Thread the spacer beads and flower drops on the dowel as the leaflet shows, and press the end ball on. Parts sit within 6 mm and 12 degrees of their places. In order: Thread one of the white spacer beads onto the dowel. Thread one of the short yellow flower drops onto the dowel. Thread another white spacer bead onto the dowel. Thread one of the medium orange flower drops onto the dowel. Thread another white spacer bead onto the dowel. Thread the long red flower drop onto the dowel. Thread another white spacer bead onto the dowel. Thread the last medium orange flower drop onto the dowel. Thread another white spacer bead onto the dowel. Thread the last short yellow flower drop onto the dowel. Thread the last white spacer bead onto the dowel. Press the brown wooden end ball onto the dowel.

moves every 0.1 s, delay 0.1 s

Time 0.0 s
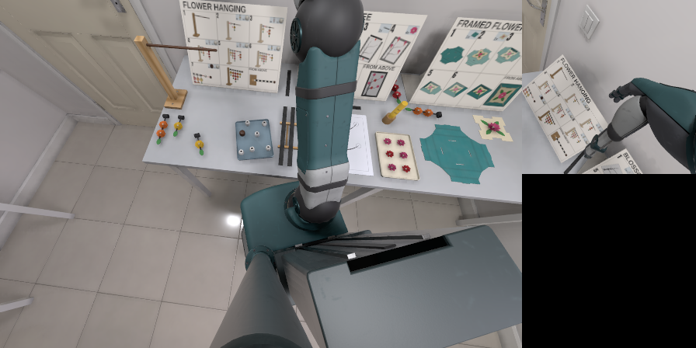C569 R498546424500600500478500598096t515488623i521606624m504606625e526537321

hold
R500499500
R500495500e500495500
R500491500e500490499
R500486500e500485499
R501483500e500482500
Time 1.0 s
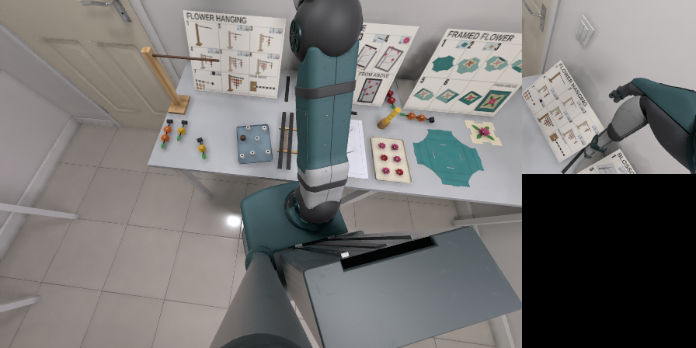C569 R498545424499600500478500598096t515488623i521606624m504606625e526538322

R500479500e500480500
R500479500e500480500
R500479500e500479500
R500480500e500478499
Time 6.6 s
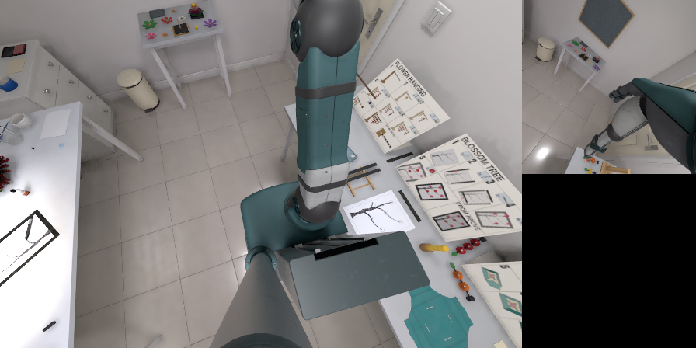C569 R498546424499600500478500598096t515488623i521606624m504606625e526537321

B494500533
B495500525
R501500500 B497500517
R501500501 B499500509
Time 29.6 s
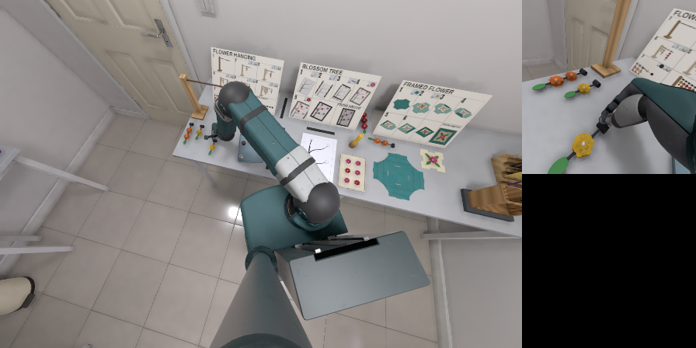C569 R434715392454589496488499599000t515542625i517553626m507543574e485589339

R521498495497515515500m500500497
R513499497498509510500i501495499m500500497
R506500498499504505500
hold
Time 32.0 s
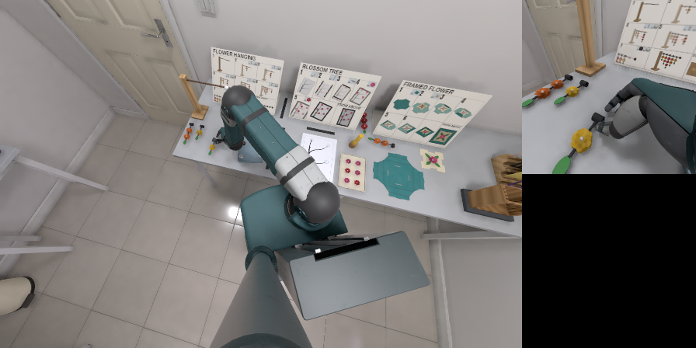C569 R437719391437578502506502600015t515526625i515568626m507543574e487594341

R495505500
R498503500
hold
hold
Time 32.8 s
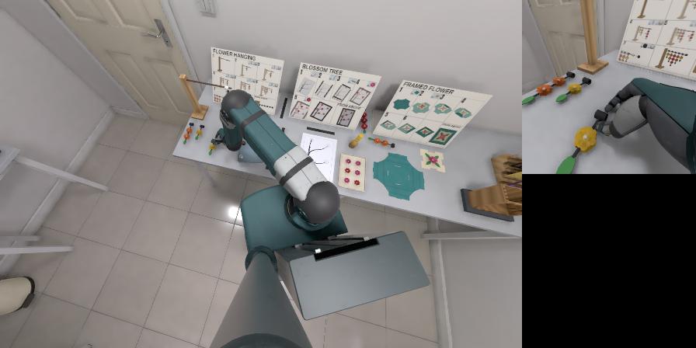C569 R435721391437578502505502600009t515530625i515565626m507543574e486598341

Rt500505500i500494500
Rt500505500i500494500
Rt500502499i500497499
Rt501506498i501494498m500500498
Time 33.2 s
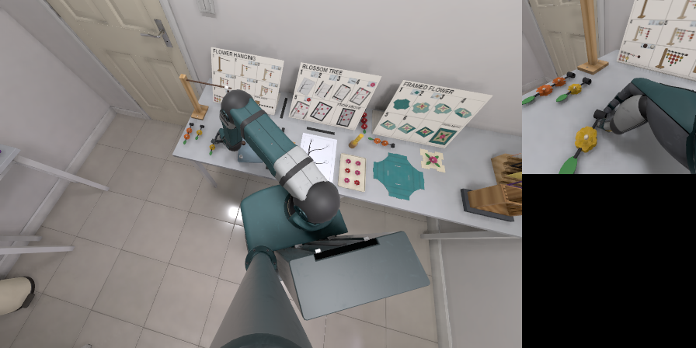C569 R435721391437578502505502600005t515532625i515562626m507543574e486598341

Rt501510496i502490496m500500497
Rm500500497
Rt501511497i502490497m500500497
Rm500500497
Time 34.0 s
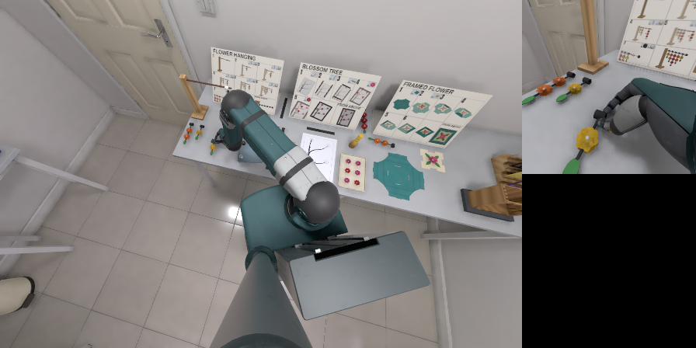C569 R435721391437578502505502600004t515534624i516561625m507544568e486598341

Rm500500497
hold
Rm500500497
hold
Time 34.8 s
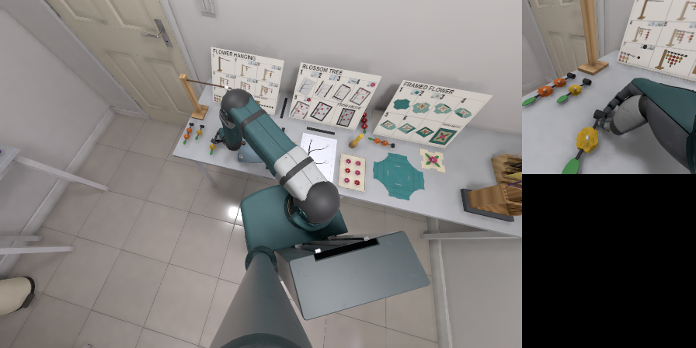C569 R435718391437578502505502600004t515534624i516561625m507545563e486595340

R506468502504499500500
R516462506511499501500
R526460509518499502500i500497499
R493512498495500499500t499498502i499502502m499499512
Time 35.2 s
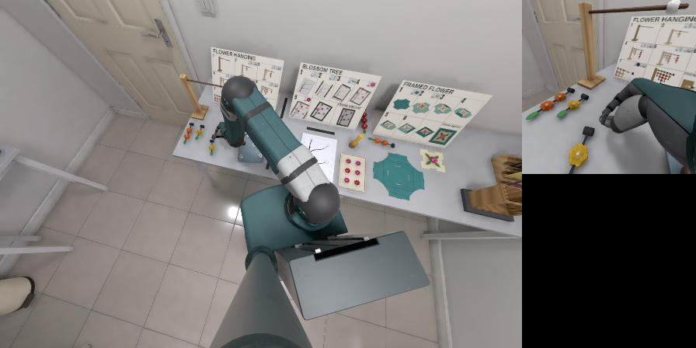C569 R440705393436577510504490599000t516541622i517553623m507545563e488586340

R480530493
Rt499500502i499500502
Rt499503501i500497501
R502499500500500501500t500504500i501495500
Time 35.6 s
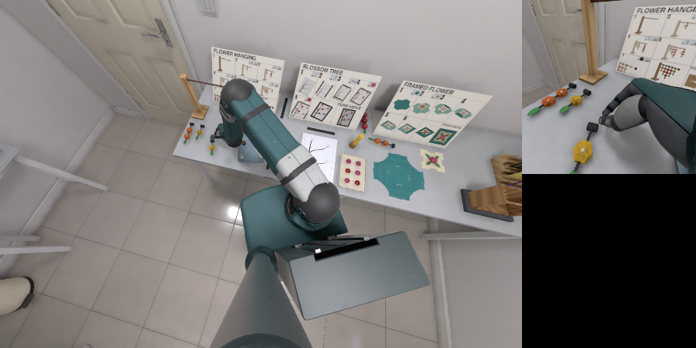C569 R437711392438578504504498600000t515540625i516555626m506544574e488588340

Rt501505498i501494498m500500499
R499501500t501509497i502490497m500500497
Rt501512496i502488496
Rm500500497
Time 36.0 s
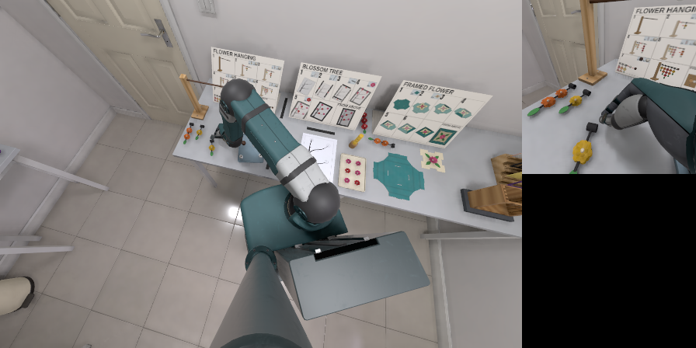C569 R437710392437578504504498600000t515542624i517553626m506544573e487588340

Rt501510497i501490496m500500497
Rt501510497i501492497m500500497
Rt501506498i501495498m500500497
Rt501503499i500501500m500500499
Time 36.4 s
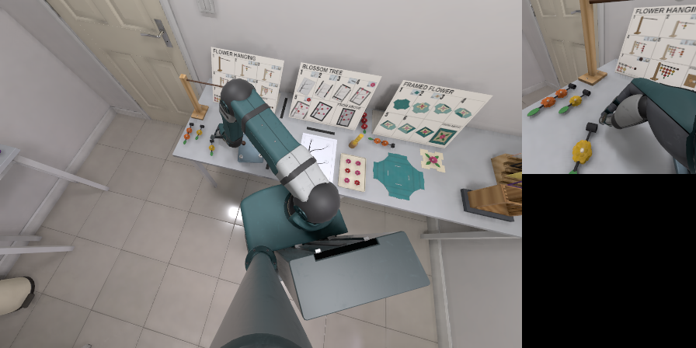C569 R437710392437578504504498600000t514540625i517550625m506544569e487588340

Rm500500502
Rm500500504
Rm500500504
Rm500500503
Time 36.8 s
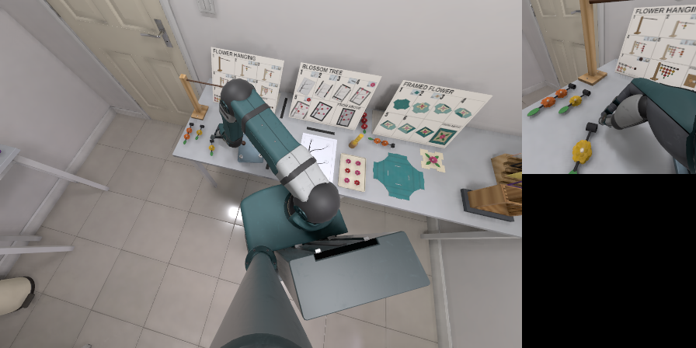C569 R437710392437578504504498600000t515539625i517550625m506544571e487588340

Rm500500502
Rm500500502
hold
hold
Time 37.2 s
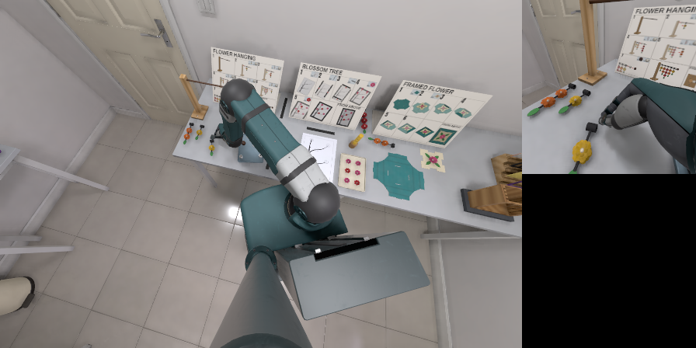C569 R437710392437578504504498600000t515539625i517550625m506544574e487588340

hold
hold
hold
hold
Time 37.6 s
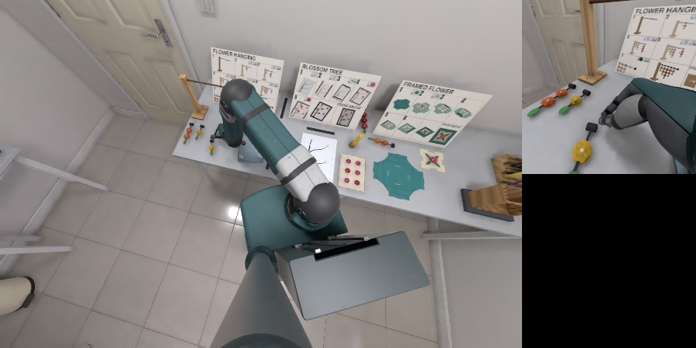C569 R437710392437578504504498600000t515539625i517551625m506544574e487588340

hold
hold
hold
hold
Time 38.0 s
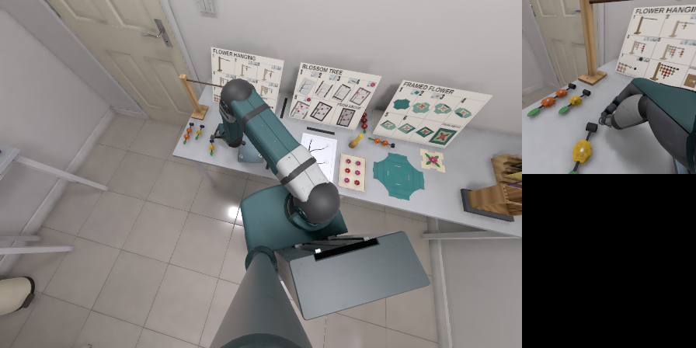C569 R437710392437578504504498600000t515539625i517551625m506544574e487588340

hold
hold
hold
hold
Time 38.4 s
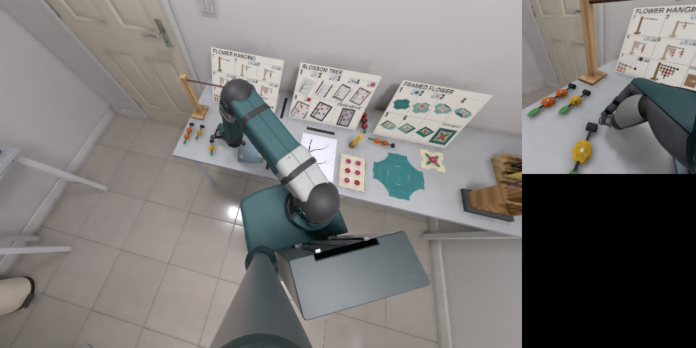C569 R437710392437578504504498600000t515539625i517551625m506544574e487588340

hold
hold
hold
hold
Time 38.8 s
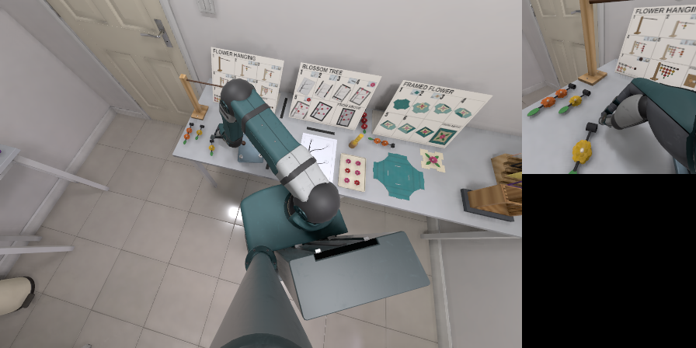C569 R437710392437578504504498600000t515539625i517551625m506544574e487588340

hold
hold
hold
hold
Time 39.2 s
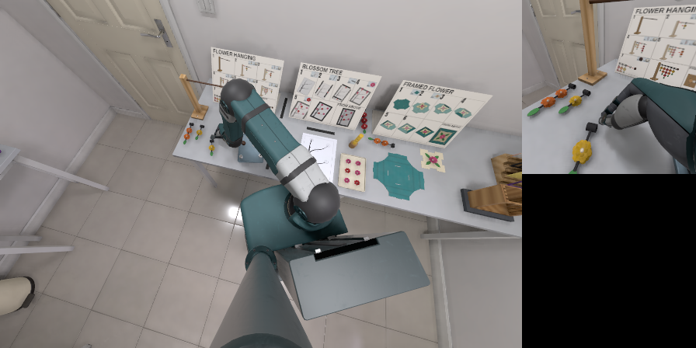C569 R437710392437578504504498600000t515539625i517551625m506544574e487588340

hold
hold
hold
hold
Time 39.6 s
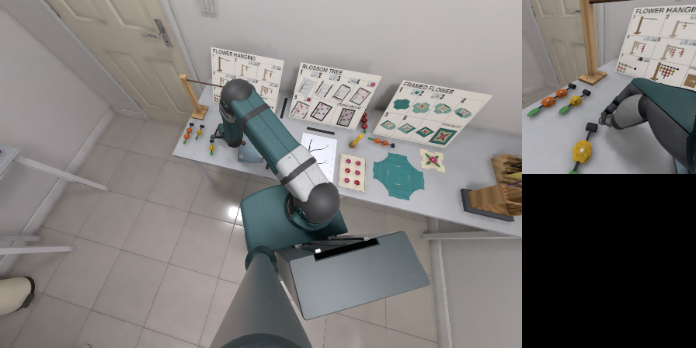C569 R437710392437578504504498600000t515539625i517551625m506544574e487588340

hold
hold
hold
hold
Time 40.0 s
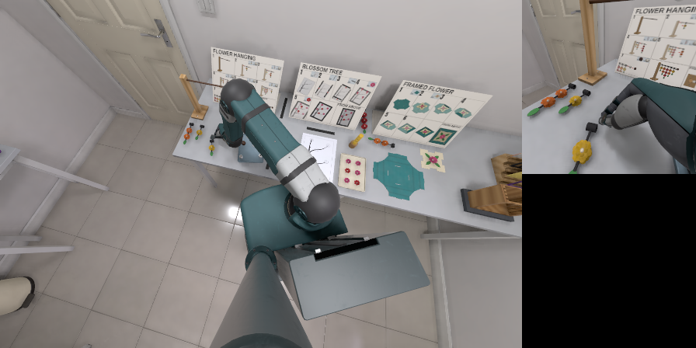C569 R437710392437578504504498600000t515540625i517551625m506544574e487588340

R499500500
R496498501500498497500t500502500i499502501
R491496502501495494500t501495500i499509501
R482494504501489488500t500488500i498516501
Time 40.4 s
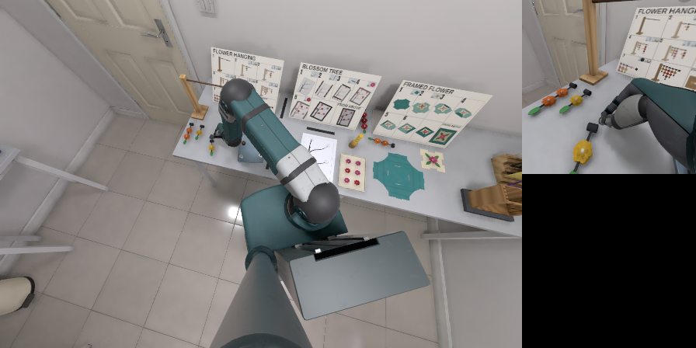C569 R436710392439579503502498600000t515540625i516552626m506544574e487588340

R474492506501485483500t501486499i499515499
R470489507502482482500t500490499
R472490507502482482500t500495499
R479493505501486487500
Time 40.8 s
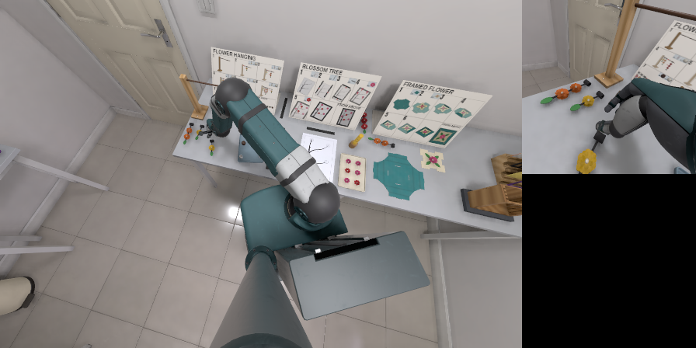C569 R424707395463593492475498597014t515526624i515568625m506544574e484585336

R487495503500491492500
R494498501500496496500
R498499500
hold
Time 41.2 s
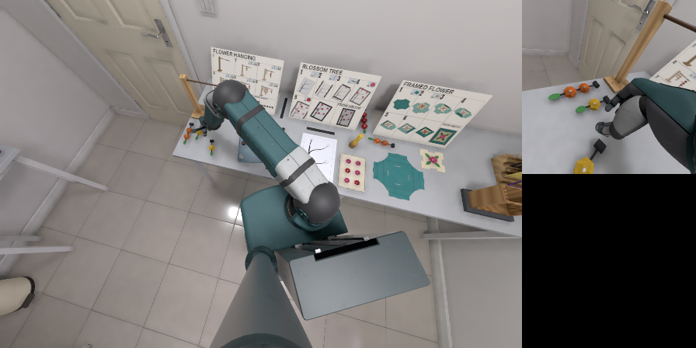C569 R421706396472595490467500595015t515526624i515568625m506544574e483585336

hold
hold
hold
hold
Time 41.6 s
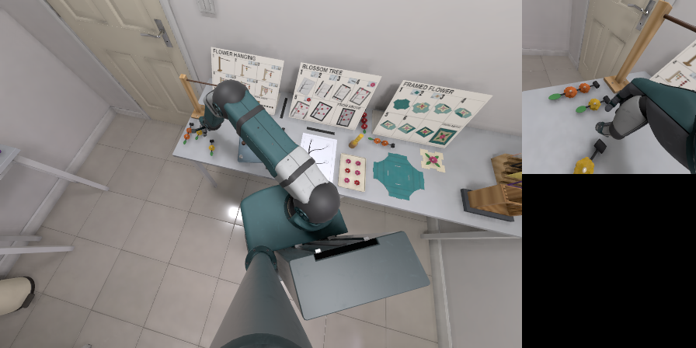C569 R421706395471595490467500595015t515526624i515568625m506544574e483585336

R499500500
hold
R500500499
hold
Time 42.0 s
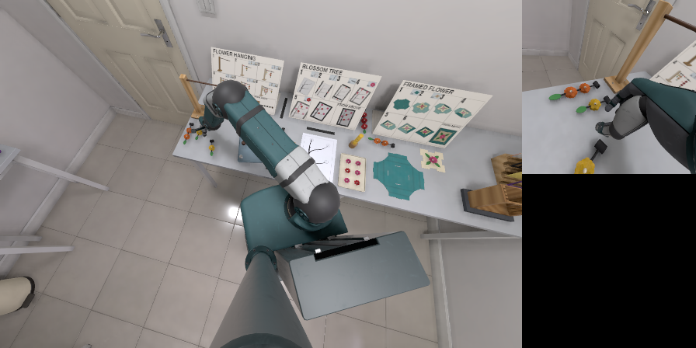C569 R421706395471595490467500595015t515526624i515568625m506544574e483586336

hold
hold
hold
hold
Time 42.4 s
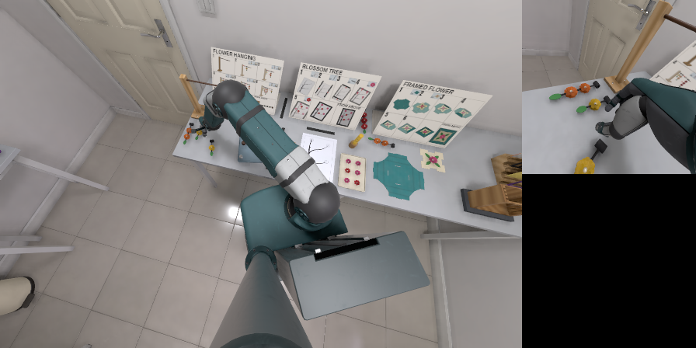C569 R421706395471595490467500595015t515526624i515568625m506544574e483585335

hold
hold
hold
hold
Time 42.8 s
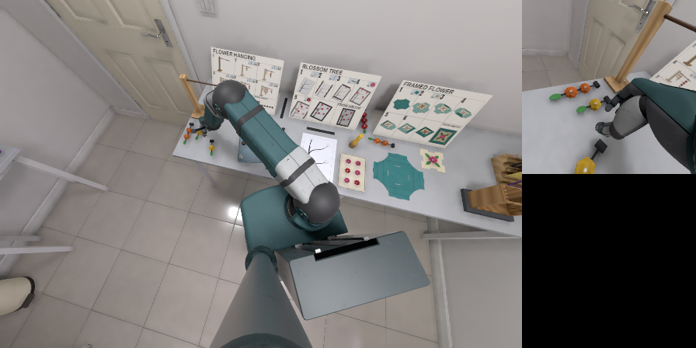C569 R421706395471595490467500595015t515526624i515568625m506544574e483585335

hold
hold
hold
hold
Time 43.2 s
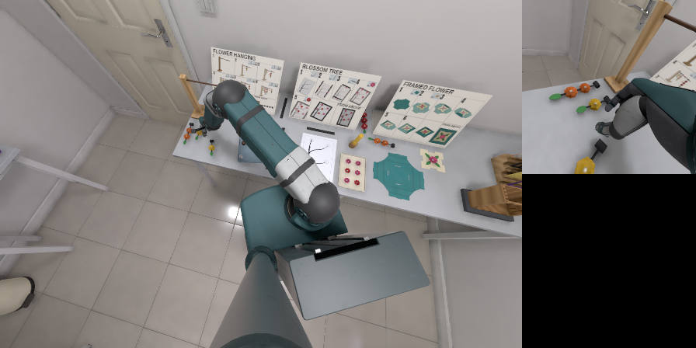C569 R421706395471595490467500595015t515526624i515568625m506544574e483585335

hold
hold
hold
R500501500t500501500
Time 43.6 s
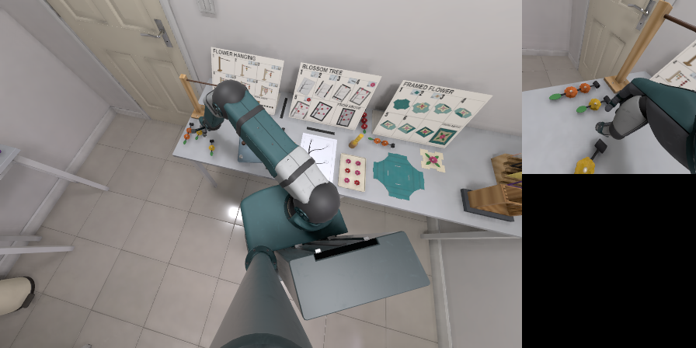C569 R421706395471595490467500595015t515526624i515568625m506544574e483585335

R500504499t500505500i500496500
R501508497
R502515494500499500500
R502521492t500503500i500496500
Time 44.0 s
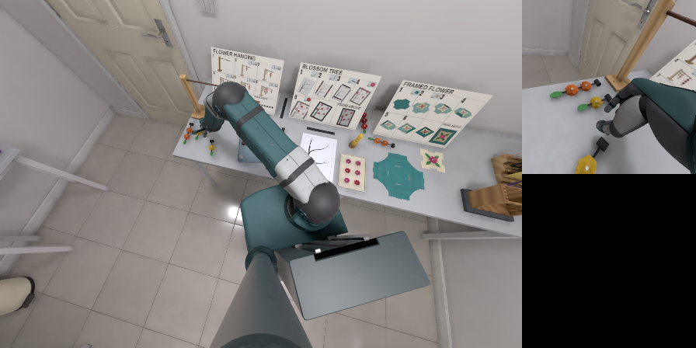C569 R421708394471595490467500595010t515530624i516565625m506544574e483587336

R502526493t500503500i500496500
R503527495t500503500i500496500
R508519499t500503500i500496500
R512507503501502500500t500503500i500496500
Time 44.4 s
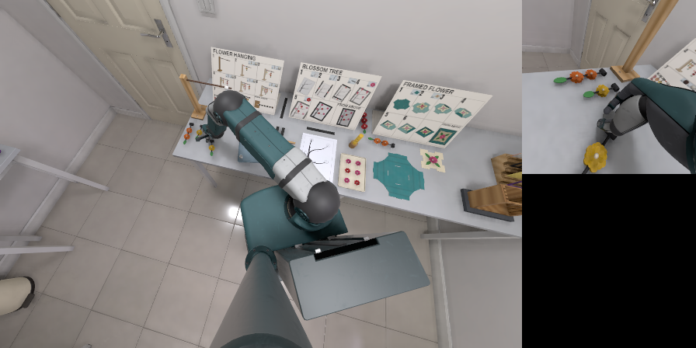C569 R422719391472595489467501594004t515533624i516561625m506544574e481594336

R512497505t499504500i500496500
R510490503500503502500t500504500i501495500
R516488499498511509500t500504500i501495500
R525489495497519517500t500504500i501495500
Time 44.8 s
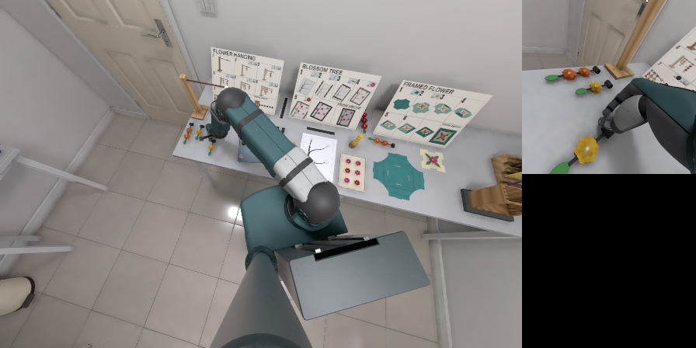C569 R429717393465593492475499597000t515538624i516555626m506544574e484591338

R530491494497522520500t500504500i500495500
R529495493496520520500t500504500
R521498495497515515500t500502499i500497499
R513499496498509510500t500505498i501494498m500500498
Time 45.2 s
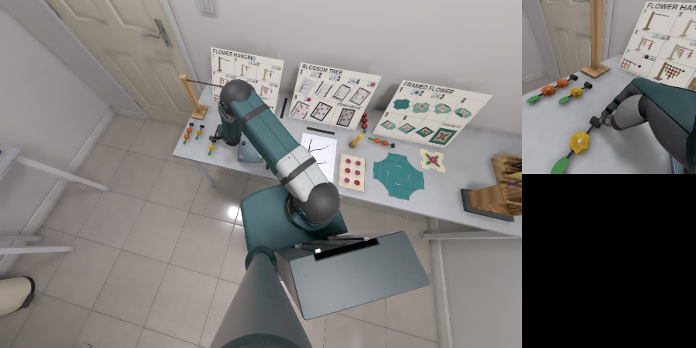C569 R438713390441580501503501600000t515540625i516552626m506544574e487589340

R507500498499504505500m500500497
Rt500505499m500500497
R500500501500500500500m500500497
Rm500500497
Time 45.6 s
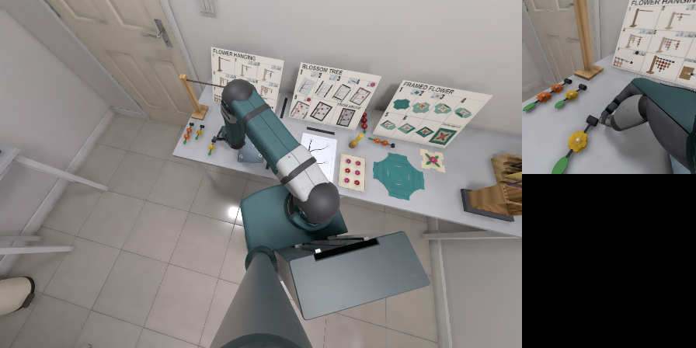C569 R440713390437578503507502600000t515540624i517551625m506544571e488589340

R500500500
hold
Rm500500499
hold
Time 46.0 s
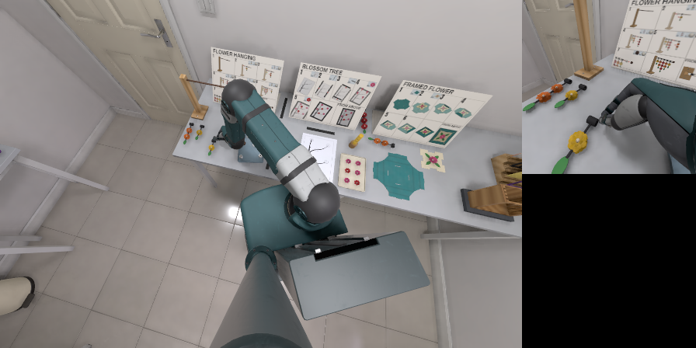C569 R440713390437578503507502600000t515541625i517552626m506544569e488589340

hold
hold
hold
hold
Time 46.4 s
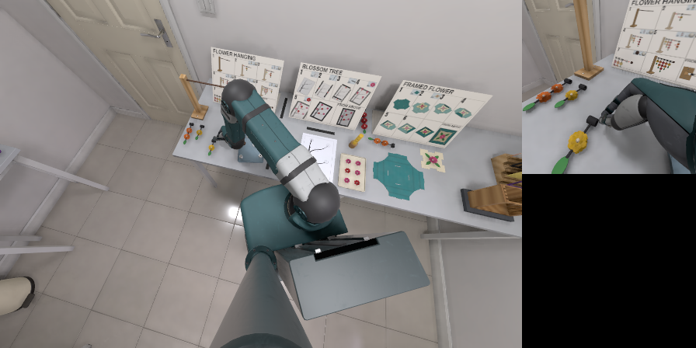C569 R440713390437578503507502600000t515541625i517552626m506544568e488589340

hold
hold
hold
hold
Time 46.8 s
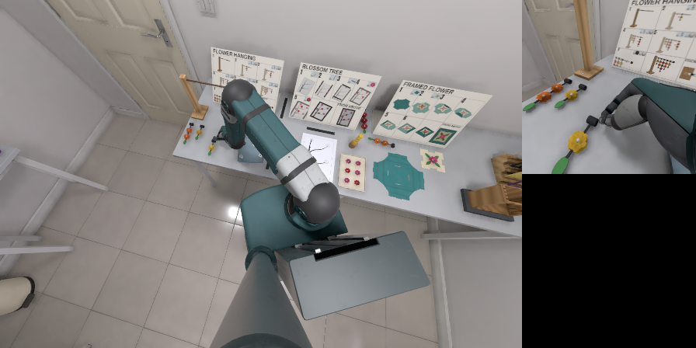C569 R440713390437578503507502600000t515541625i517552626m506544568e488589340

hold
hold
hold
hold
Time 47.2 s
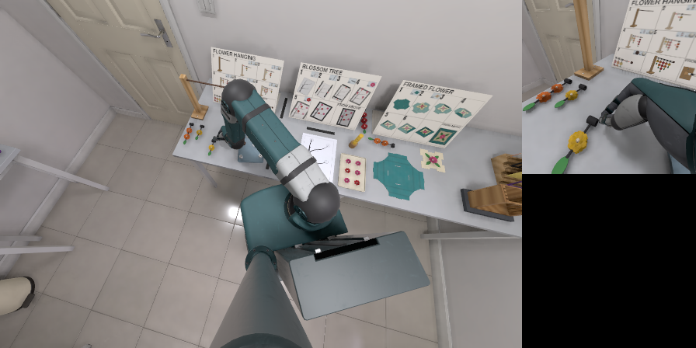C569 R440713390437578503507502600000t515541625i517552626m506544568e488589340

hold
hold
hold
hold
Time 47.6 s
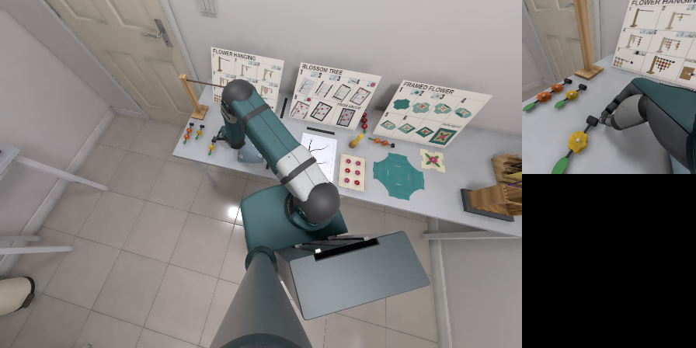C569 R440713390437578503507502600000t515541625i517552626m506544568e488589340

hold
Rt500502499i500498499m500500501
R499501500t500495500i499506501m500500503
R498502500t500487500i499514500m500500505
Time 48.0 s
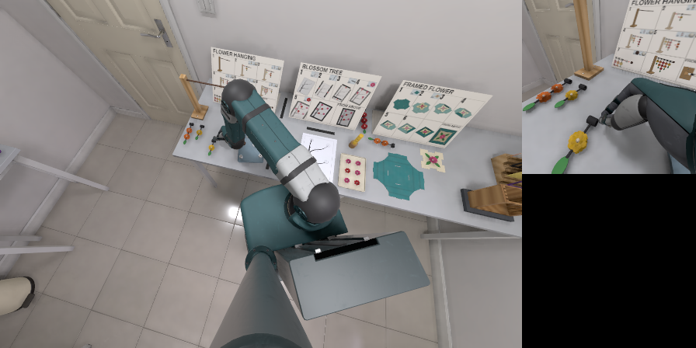C569 R440713390437578503507502600000t515540624i516553626m506544569e488589340

R497504501t501486500i499515500m500500505
R495508501500499500500t500489500m500500502
R492512501i499506500m500500501
R490513501500499500500
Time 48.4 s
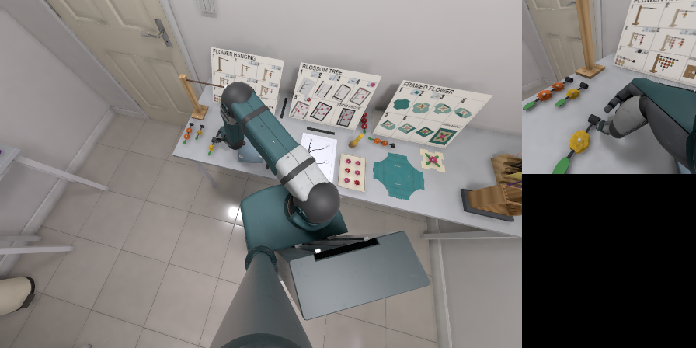C569 R438716390437578502506502600014t515526624i516567626m506544574e487591340

R490512500500498500500
R493509500
R496506500
R498503500
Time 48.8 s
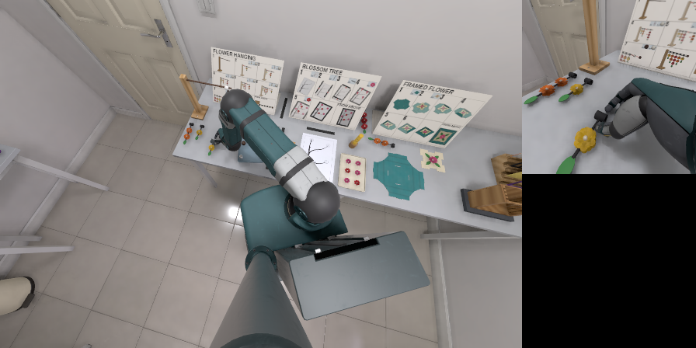C569 R434721390437578501504502600016t515525624i515568626m506544574e485598340

hold
hold
hold
hold
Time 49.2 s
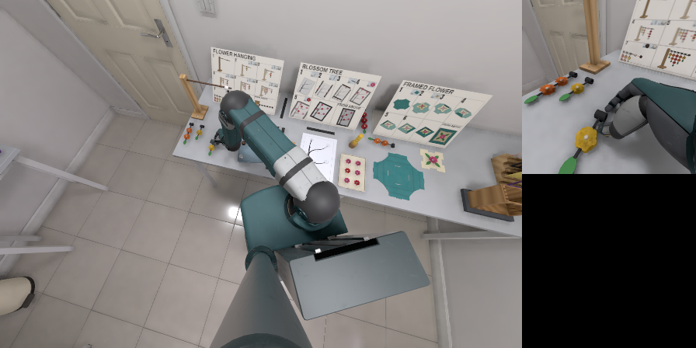C569 R434721391437578501504502600016t515525624i515568626m506544574e485598340

hold
hold
hold
hold
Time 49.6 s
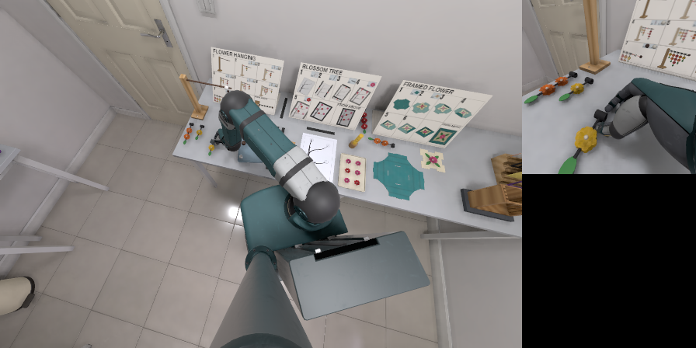C569 R434721391437578501504502600016t515525624i515568626m506544574e485598340

hold
Rt500506500i500494500
R499499501
Rt500506500i500494500
